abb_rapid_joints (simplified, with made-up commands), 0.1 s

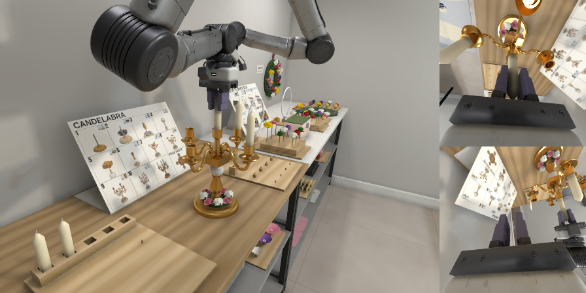R joints -38 23 12 140 52 -79 -49, 222 -255 390, 28 49 -82, -86 50 0, 15. L joints 30 23 -98 128 27 -100 -5, 155 31 328, 0 0 -100, 95 -32 0, 20. Torso joints 723. Base. Camera 0 749 473, 19 -92 -34, -98 -21 2
T_ROB_R: MoveAbsJ [-38.4,23.0,11.8,140.1,52.1,-78.7,-49.2], v10, fine, tool0;
T_ROB_R: g_MoveTo 14.7;
T_ROB_L: MoveAbsJ [30.4,22.8,-98.0,128.3,27.4,-100.2,-5.4], v10, fine, tool0;
T_ROB_L: g_MoveTo 20.2;
Set_torso [722.6];
Set_base [0.0,0.0,0.0];

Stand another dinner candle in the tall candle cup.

T_ROB_L: MoveAbsJ [30.2,22.9,-98.2,127.5,27.0,-99.4,-5.7], v40, fine, tool0;
T_ROB_L: g_MoveTo 15.4;
